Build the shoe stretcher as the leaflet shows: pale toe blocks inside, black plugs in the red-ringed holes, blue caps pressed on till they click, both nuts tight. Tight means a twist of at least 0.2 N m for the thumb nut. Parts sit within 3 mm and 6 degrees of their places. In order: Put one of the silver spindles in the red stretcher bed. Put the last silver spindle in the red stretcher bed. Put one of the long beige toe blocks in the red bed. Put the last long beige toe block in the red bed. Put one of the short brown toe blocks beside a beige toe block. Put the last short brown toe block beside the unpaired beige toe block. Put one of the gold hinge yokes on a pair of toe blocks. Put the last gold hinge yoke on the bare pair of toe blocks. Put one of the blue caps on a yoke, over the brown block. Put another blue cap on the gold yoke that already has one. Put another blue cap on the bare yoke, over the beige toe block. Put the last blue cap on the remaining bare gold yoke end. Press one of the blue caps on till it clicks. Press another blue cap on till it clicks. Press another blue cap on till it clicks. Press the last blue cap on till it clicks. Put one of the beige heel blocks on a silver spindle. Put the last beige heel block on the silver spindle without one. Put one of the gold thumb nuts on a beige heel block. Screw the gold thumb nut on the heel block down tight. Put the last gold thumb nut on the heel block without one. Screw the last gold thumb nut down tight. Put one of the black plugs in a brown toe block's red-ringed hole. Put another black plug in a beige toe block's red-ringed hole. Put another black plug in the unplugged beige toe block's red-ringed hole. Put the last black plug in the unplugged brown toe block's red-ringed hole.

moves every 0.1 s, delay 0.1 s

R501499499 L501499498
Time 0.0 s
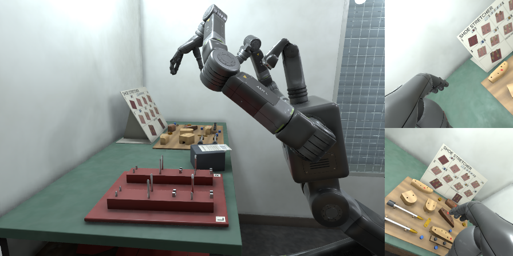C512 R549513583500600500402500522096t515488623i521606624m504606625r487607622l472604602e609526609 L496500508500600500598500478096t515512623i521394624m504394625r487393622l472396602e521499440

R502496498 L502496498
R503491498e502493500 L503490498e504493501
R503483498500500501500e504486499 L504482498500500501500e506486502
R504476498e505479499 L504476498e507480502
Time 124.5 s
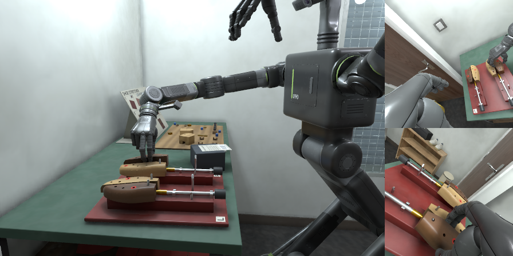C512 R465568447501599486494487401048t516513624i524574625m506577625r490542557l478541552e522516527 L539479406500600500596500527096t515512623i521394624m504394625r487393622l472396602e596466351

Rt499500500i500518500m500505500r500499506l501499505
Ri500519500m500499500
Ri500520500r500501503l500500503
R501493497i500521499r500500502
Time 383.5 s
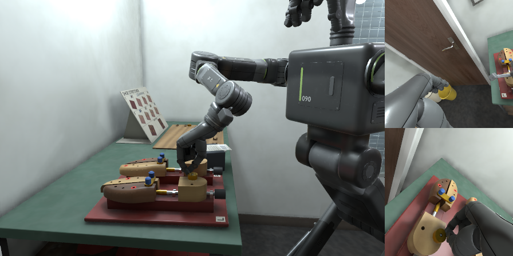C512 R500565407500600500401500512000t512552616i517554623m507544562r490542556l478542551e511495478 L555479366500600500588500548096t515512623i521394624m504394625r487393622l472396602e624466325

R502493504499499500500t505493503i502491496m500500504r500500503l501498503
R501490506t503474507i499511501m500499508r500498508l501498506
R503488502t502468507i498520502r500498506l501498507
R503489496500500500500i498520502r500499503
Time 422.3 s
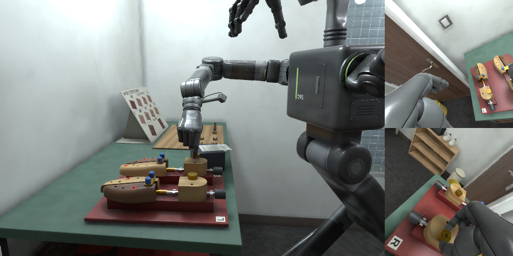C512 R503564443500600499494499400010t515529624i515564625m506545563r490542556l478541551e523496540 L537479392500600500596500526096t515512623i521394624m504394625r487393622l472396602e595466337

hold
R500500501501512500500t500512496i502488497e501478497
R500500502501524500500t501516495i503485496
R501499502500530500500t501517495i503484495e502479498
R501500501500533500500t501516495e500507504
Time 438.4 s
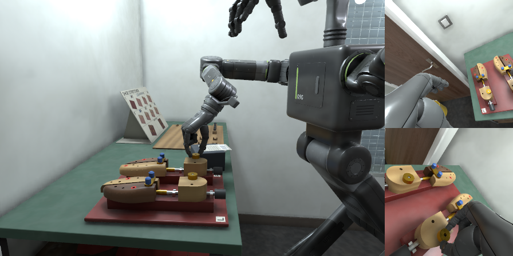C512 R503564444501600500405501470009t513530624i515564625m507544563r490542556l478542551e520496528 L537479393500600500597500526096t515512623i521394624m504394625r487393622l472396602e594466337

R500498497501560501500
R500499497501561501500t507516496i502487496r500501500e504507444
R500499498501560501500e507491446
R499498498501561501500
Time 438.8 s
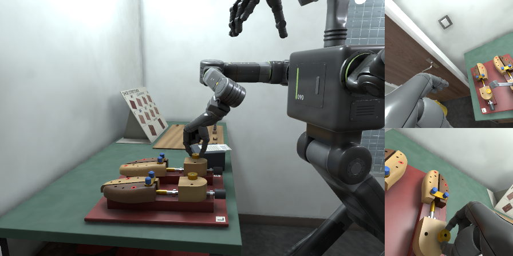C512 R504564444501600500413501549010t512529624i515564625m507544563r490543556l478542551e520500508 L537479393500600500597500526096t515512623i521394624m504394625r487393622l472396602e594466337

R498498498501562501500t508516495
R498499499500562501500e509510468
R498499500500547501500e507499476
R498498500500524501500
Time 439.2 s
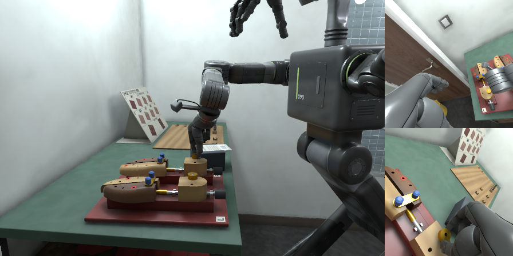C512 R504564443501600500478500598009t513531624i515565625m507544563r490543556l478542551e523501493 L537479392500600500596500526096t515512623i521394624m504394625r487393622l472396602e594466337

hold
R497498501500501500500
hold
hold
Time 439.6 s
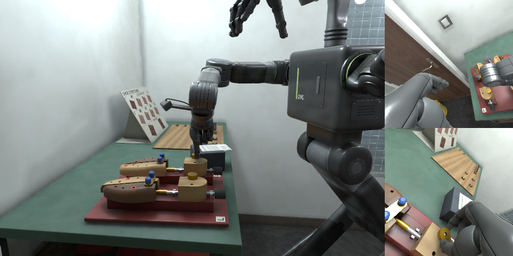C512 R504564443500600500499500600009t515531624i515566625m507544563r490543556l478542551e524501490 L537479393500600500597500526096t515512623i521394624m504394625r487393622l472396602e594466337

R497498502500500501500t504510498i502488497
R497499503t501503499i500497499
Rt500499500i500501500
R497500502500497501500t500499500i500502500
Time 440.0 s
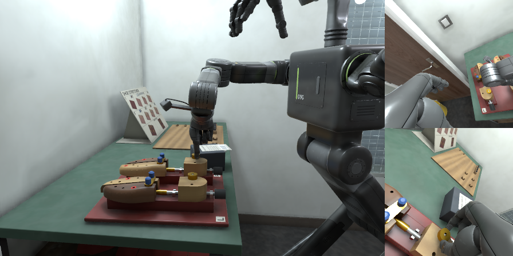C512 R504564443500600500499500600010t514530624i515566625m507544563r490543556l478542551e524501490 L537479392500600500596500526096t515512623i521394624m504394625r487393622l472396602e594466337

R498500502500479500500t501499500i500502500e498501508
R499500502500458500500t501499500i500502500e494501518
R501499502500446500500t501496500i500504500m500500502r500499502l500499501e493498527
R502499501500443500500t500495500m500499506r500497503l500499503
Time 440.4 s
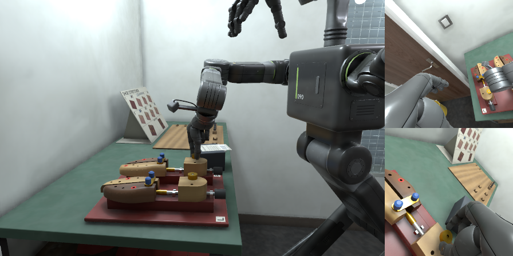C512 R503564443500600500463500593015t515527624i515569626m507544563r490543556l478542551e523500493 L536479392500600500596500526096t515512623i521394624m504394625r487393622l472396602e594466337

R501497501500444500500t500495500r500498506l501498506
R501499501500444500500m499500506r500500505
R501499501500444500500t500499500m499500505r500500503l500499502e496485542
R501499501500444500500m500500502r500500502l500500502
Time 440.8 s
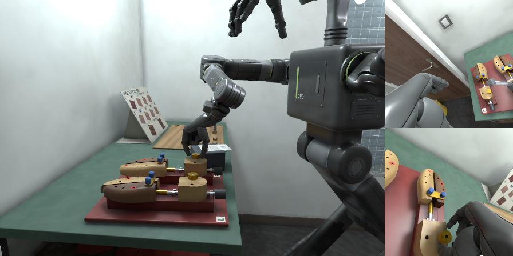C512 R503564443500600500409500541021t515522624i515572626m506544570r490541562l479539556e520496507 L537479392500600500596500526096t515512623i521394624m504394625r487393622l472396602e594465337

R501499501500443499500m500500502r500500502e501489549
R501498501500443499500m500500502r500500502e504490549
R501499501500443500500r500500502l500500502
R501499502499445500500e508494539
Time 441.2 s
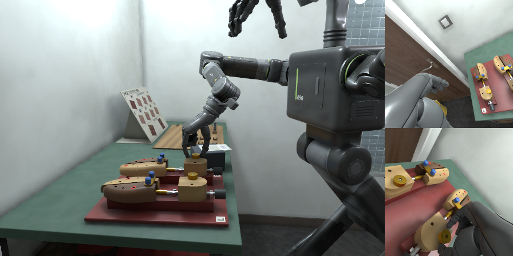C512 R503564443500600501406500465021t515522624i515572626m506543573r490541564l478539558e520492525 L537479393500600500597500526096t515512623i521394624m504394625r487393622l472396602e594466337

R500499502499451499500
R499499501499458499500r500499501l501500501
R499500501500462499500
R499498501499466499500
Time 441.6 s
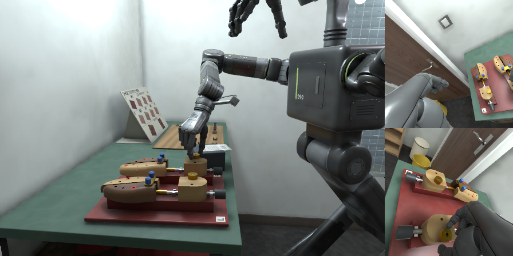C512 R504564443499600501447501415021t515522624i515572626m506543574r490540566l479539559e523489537 L537479393500600500596500526096t515512623i521394624m504394625r487393622l472396602e594466337

R499498500499468499500
R499499500499469500500
R500499501500466500500
R500499502500462500500
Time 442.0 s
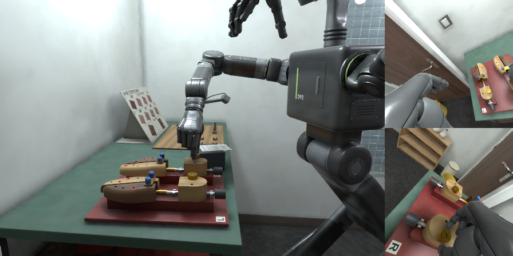C512 R503564443500600501487501401021t515522624i515572626m506543574r490540566l479539560e523490538 L537479392500600500596500526096t515512623i521394624m504394625r487393622l472396602e594466337

R501499501500459499500
R501499500500454499500
R501499500500448500500
R501499500499444500500e494513453
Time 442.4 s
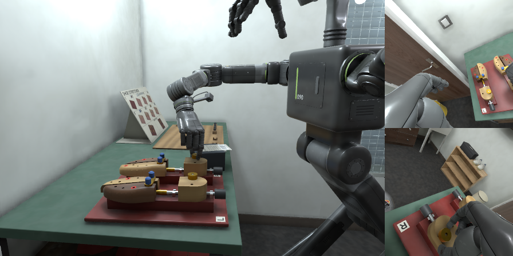C512 R503564443500600501544501410021t515522624i515572626m506543574r490540566l479539560e521503534 L537479393500600500596500526096t515512623i521394624m504394625r487393622l472396602e594466337

R501499500500443500500
R501499500500443500500
R501499501501443500500e503499438
R501499501501459500500
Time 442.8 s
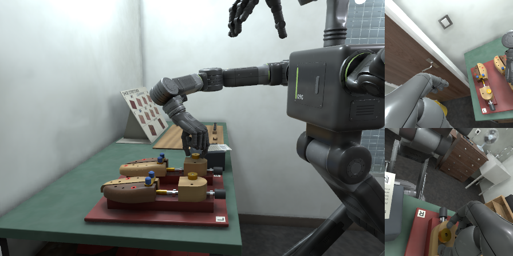C512 R503564443500600499594500466021t515522624i515572626m506543574r490540566l479539560e520507514 L537479392500600500596500526096t515512623i521394624m504394625r487393622l472396602e594466337

R500498501501479501500
hold
hold
hold
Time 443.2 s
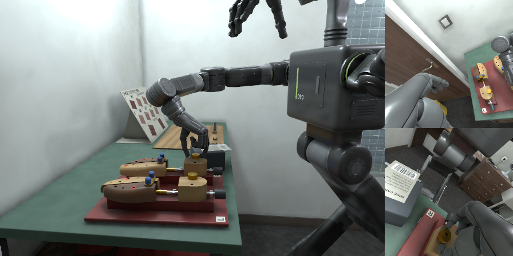C512 R503564443500600500600500494021t515522624i515572626m506543574r490540566l479539560e521507503 L537479392500600500597500526096t515512623i521394624m504394625r487393622l472396602e594466337

R501499501500502500500t500503500i500495500
R501499500500504500500t500504500i500494500
R501499501500505500500t500504500i500494500
R501499501500505500500t500504500i500494500
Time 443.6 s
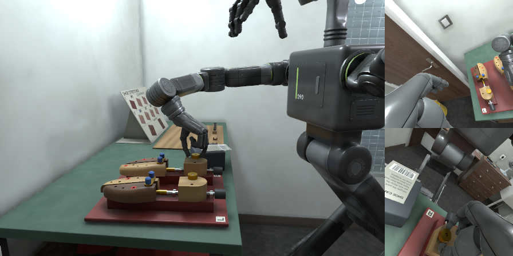C512 R503564443500600500600500490016t515525624i515568626m506543574r490540566l479539560e521507503 L537479392500600500596500526096t515512623i521394624m504394625r487393622l472396602e594466337

R501499502500505500500t500503500i500498499
R500500502500509500500t500503500i500499499
R500500502500527501500t500504500e497499529
R500499501500546501500t500504500
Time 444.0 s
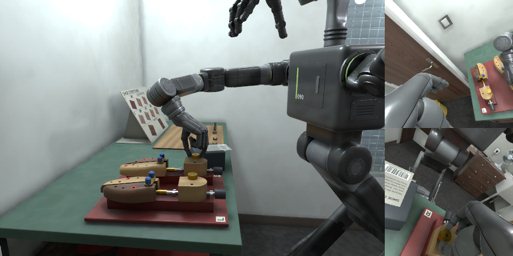C512 R503564443500600501598500479012t515528624i515567625m506543574r490540566l479539560e520507506 L537479392500600500597500526096t515512623i521394624m504394625r487393622l472396602e594466337

R500498502500557501500t500501500i500498500e500496560
R501499502499560500500t502507498i502491498m500500499r500500498l500500498
R502499502499558500500t502513496i502485496m500500497r500500497e506487552
R501498501499555501500t502514496i502483495l501500497e507475541
